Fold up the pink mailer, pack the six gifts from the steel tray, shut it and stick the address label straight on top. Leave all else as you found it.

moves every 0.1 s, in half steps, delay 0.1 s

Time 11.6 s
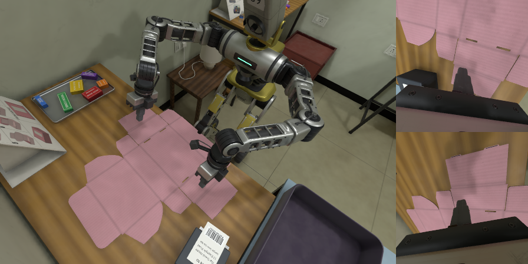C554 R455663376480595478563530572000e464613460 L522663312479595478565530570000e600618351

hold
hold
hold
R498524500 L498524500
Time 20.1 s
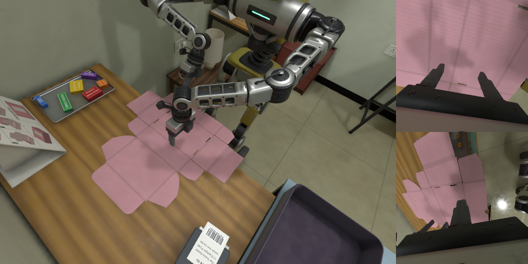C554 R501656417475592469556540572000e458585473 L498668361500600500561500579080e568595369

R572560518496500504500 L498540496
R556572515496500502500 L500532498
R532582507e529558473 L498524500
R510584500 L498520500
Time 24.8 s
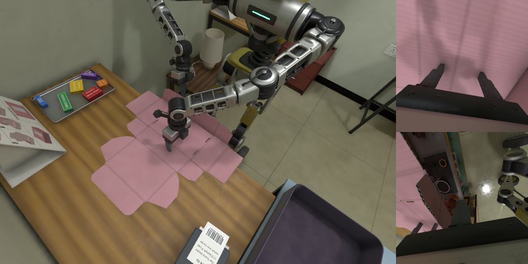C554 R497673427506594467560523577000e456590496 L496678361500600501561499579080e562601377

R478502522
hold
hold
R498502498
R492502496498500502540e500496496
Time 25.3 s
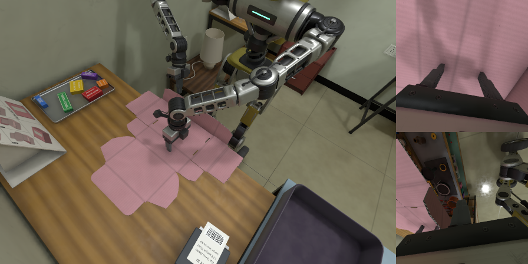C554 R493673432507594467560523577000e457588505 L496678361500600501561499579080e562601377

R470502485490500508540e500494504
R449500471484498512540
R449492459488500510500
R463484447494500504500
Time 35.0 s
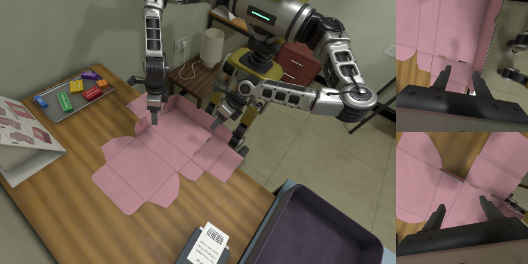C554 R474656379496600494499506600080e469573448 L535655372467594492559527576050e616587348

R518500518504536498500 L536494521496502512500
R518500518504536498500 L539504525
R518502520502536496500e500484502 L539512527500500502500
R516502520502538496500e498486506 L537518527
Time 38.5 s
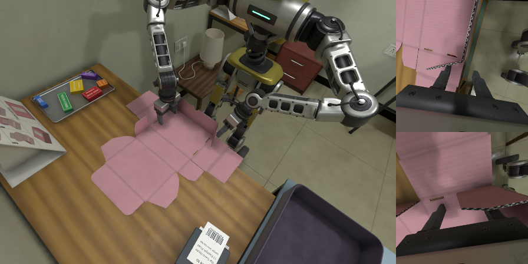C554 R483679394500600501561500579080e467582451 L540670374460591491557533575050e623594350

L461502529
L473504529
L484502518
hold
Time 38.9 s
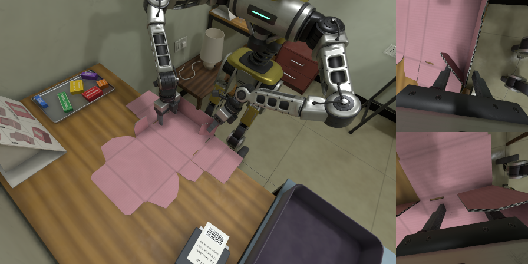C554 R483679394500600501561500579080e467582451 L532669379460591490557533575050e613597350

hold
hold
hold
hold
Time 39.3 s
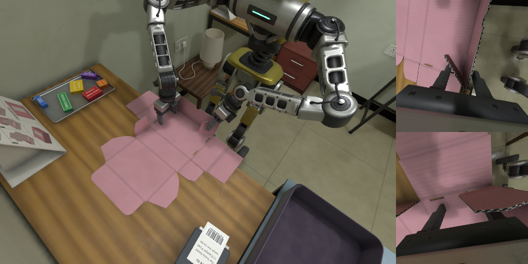C554 R483679394500600501561500579080e467582451 L531669380460591490557533575050e612597350

L500506500
hold
hold
hold
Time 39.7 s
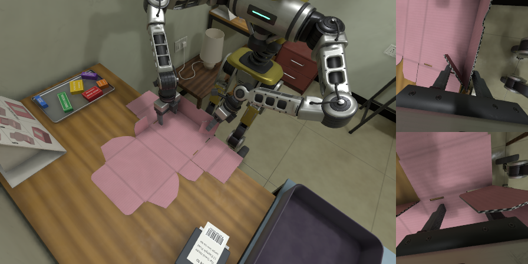C554 R483679394500600501561500579080e467582451 L531670380460591490557533575050e612597350

L484504514500500500462
L473504529
L479504524
hold
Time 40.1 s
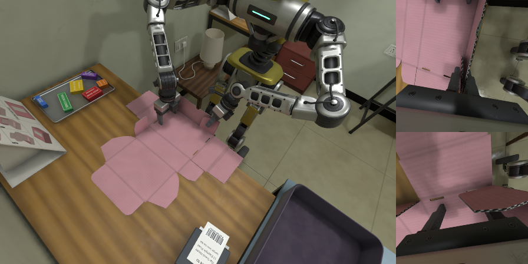C554 R483679394500600501561500579080e467582451 L528670384460591490557533575012e609599351

hold
hold
L523478473502500498533e534470487
L547452453e564450483
L551430457500504500500e574440484
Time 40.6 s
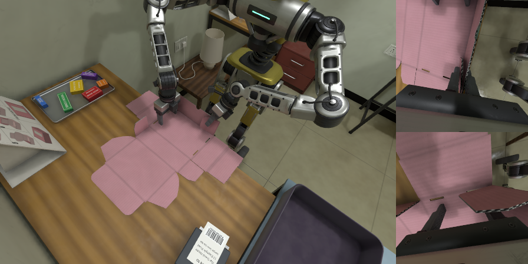C554 R483679394500600501561500579080e467582451 L530669383460591491557533575027e610597351

L535426473496510502500
L509450466494520504500
L487484448492530504500
L477506437490534504500
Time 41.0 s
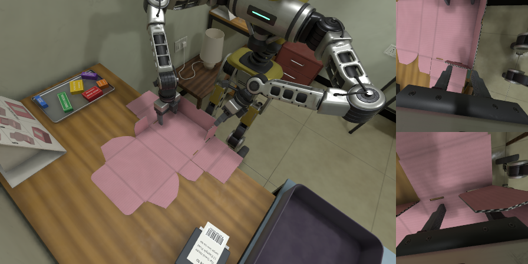C554 R483679394500600501561500579080e467582451 L537655375458590492562536570045e623587348

L473508435488534506500
L473508435488534506500
L475508435490536506500
L475510437490536506500
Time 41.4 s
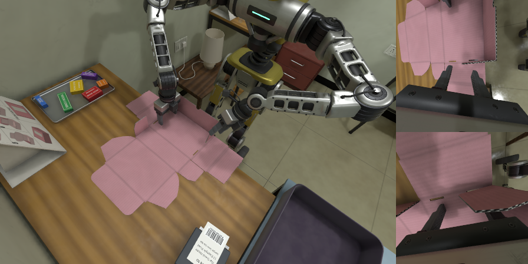C554 R483679394500600501561500579080e467582451 L532656362453588496576543549045e625585349

L475510437488536506500
L473510439488536506500e480498498
L473512439490534506500
L477516439488534506500
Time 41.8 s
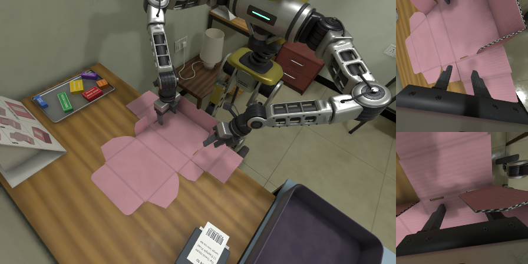C554 R483679394500600501561500579080e467582451 L527658348448586502583550525045e623584348

L479522442488536506500
L479528442488536506500
R500520502498500502500 L479534444490536506500
R500518500494500504500 L479542444490534506500
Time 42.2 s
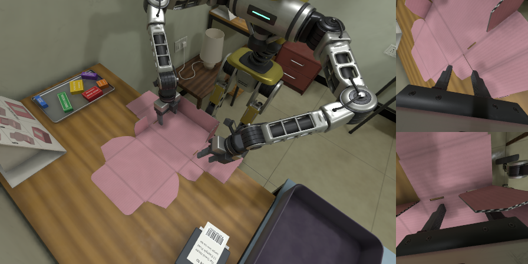C554 R483679394500600501561500579080e467582451 L523662336446584509584554499045e617591349

R500518500490500508500e496506508 L481548450490530506500
R500518500486500510500e492508514 L489550470492518502500
R500518500486500510500e492512514 L496546488496506500500
R500518498490500506500 L500528496
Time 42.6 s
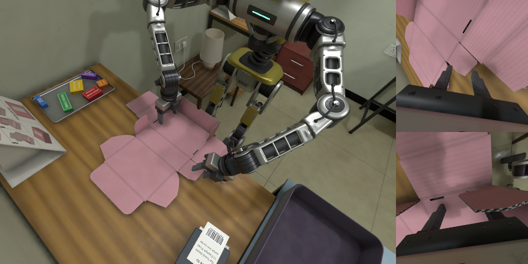C554 R483678394495600495561507579080e466582453 L519671327445582516580557479045e608601352

L500512498
hold
hold
L488502504
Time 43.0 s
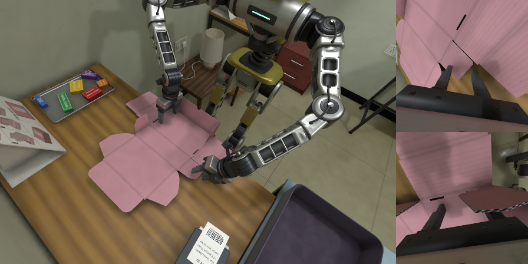C554 R483678394492599491560511579080e465582454 L519674326445582515580557479045e607603352

L478504508
R500520500502500498500 L480500508
R500522500508500494500 L490496504
R500522500512500492500 L490490506
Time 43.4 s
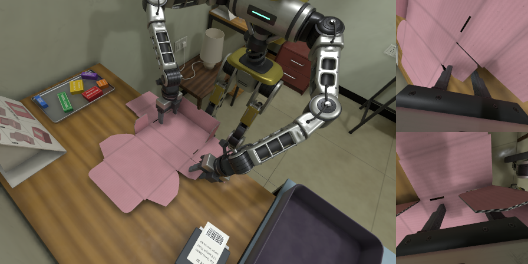C554 R483678394494600493561509579080e466582454 L517674328446583515580556479046e605603353

R500522500512500492500 L484482510500502500500
R502522500506500494500 L472472521500508500500
L461464529498514498500
L455464535494518494500
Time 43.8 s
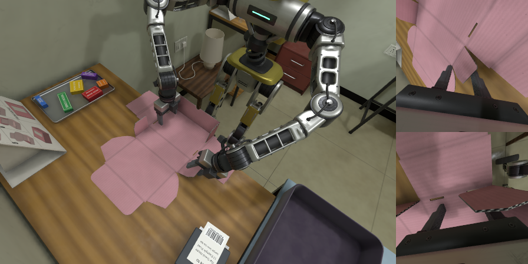C554 R483679394500600501561500579080e467584452 L513669330446583516579556475046e604600352

L455470533488518488500
L455484533482518482500
L455496531480518480500
L457510531480518478500
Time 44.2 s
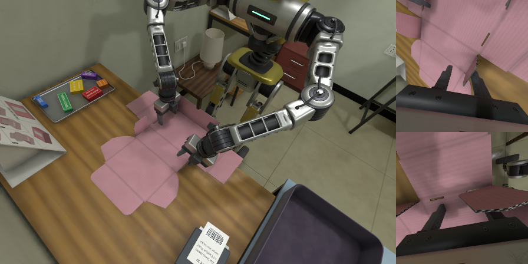C554 R483679394500600500561500579080e467584452 L504664337457589514580544459045e594595353

L461520529478514478500
L463530527477510476500
L465536523477508476500
L470540519481502476500
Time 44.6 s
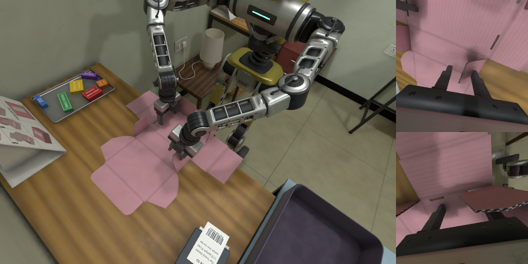C554 R483679394500600501561500579080e467584452 L496668344474596502581523446045e578593360

L480540512483498476500
L486538508486496480500
L490532504490498484500
L496520502494498490500
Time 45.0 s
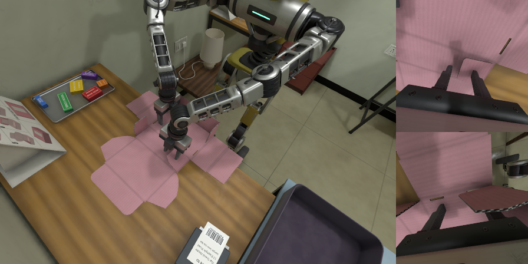C554 R483679394500600500561500579080e467584452 L492676346489599490583504445045e563597375

hold
L500508500
hold
R502518502500498500520 L500506498502500500540
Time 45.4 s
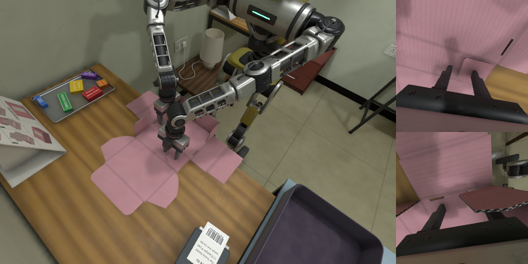C554 R483679394500600501561500579080e467584452 L492677347492599488584500445045e558600383

R502512502 L502490494504500504540
R502502502 L510472490508500508540
R502492502 L514454484508500512511
R502482502 L514450488510500512500
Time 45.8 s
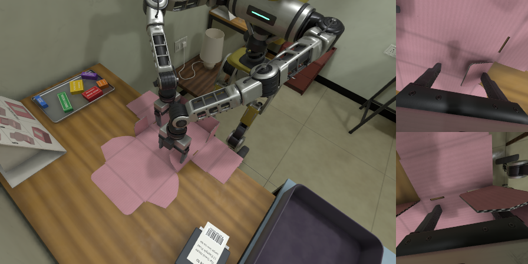C554 R483678394500600501561500580100e466584452 L493673345489599491584504445095e562597376

R502476496 L520438486508496506500
R506480492 L528422477506486498500
R512486486 L528432477504476494500
R516494482 L518462486504468496500
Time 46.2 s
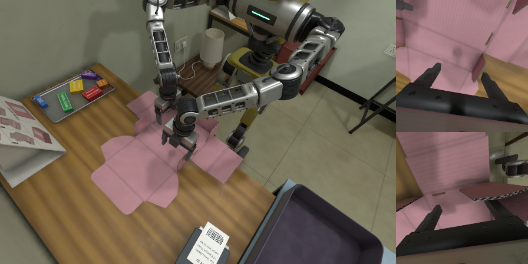C554 R484674393500600501560500580100e466582452 L497658341487599495587509451095e571587364

R518500478500502500500 L510488494504462498500
R520502478 L508498496504460500500e504488498
R520500480 L508498496504462502500
R518500480 L508498496502462502500
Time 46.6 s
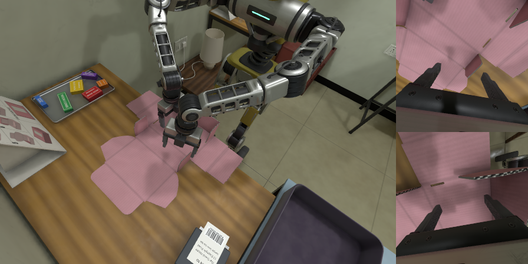C554 R488674389500600501561500579100e469582449 L500655340489599494597509477095e573583363

R516502482 L508500496502462500500
R512502486 L508500496502462500500
R510502490 L508500496504462502500
R508504490 L508502496504462502500
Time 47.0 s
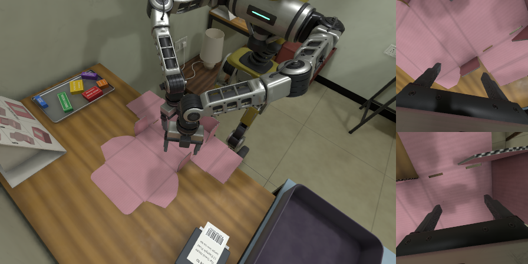C554 R491674385500600501561500579100e471583445 L501655339490599493599510505095e574582362

R506506492 L508504496502462502500
R504506496 L508506498502462500500
R502506498 L508508496502462500500
R502508498 L506510496502460502500
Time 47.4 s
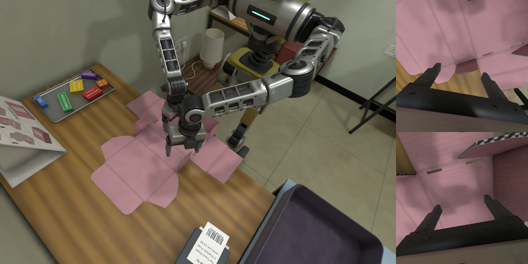C554 R492675384500600501561500579100e473584444 L503656338491599493594511534095e575581361

R500510498 L506510496502462502500
R500508500 L508508498504462502500
R500508500 L508508498504462500500
R500510500 L508510496504462500500
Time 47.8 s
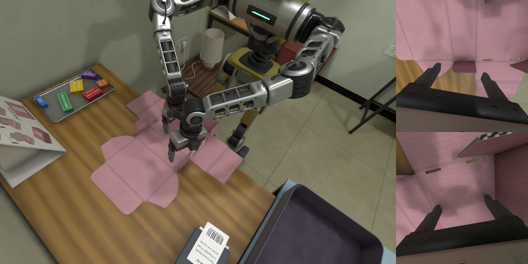C554 R492677384500600501561500579100e473585443 L504658338492599492580511559095e575582361

R500512500 L506522496502464502500
R500516500 L506538498502468502500
R500518500 L504552500502478500500
R500522500 L500558500
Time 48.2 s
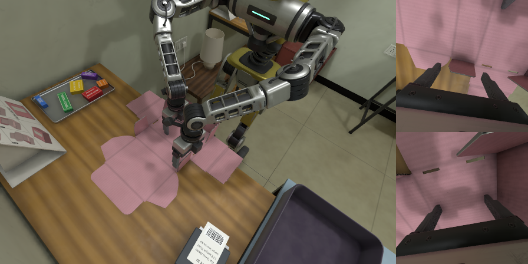C554 R492679384500600501561500579100e474587443 L506663337494600493562510578095e575585361

R500526500 L500546498
L498522498
L498506496
hold
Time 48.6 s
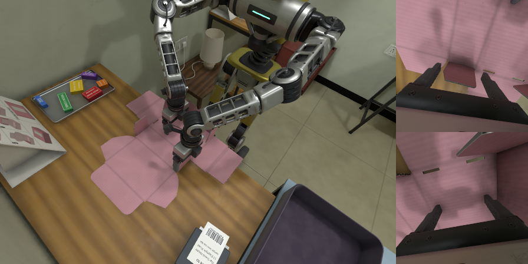C554 R492679384500600501561500579100e474587443 L506671337494600493561510579095e573590364

hold
L498502498
L498502500
L504502506
L510498514
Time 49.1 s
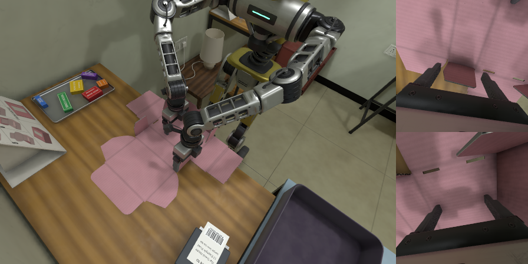C554 R492679384500600501561500579100e474587443 L506671338494600493561510579095e573590364

L516484520502500498500
L521468524504500496500e526460479
L525466529508500494500e520462482
Re504508498 L527470535514500490500e516472490
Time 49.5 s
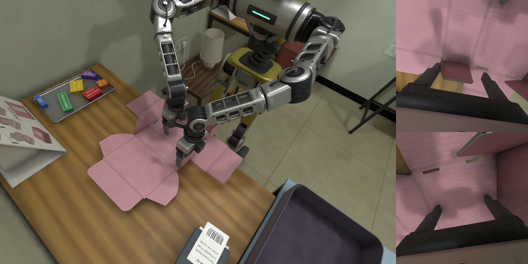C554 R492679384500600501561500579100e474587443 L509666341494600493561509579096e577585360

L531476541518500486500
L533480545522500484500
L533488545524502481500
L533496543524502481500
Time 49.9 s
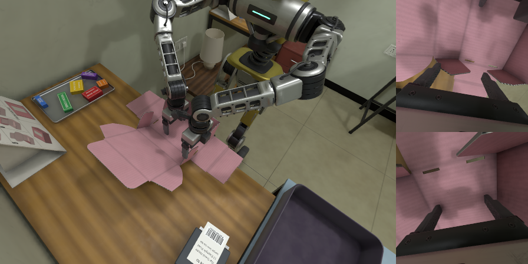C554 R492679384500600501561500579100e474587442 L514659348500600501561499579096e581579357

L533506545520500484500
L535516543514500488500
L533526539
L527532531
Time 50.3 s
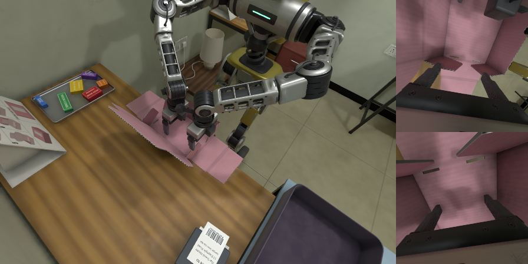C554 R492679384500600501561500579100e474587442 L520656356508599511561486578095e583578356

L516530518502500498500
L508528506496500502500
L504526500494502504500
L502524498494502504500
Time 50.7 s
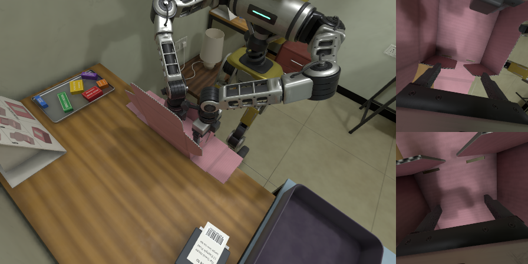C554 R492679384500600501561500579100e474587442 L523658360506600508561490579095e587577354

L502522498
L504522502502500498500
hold
hold
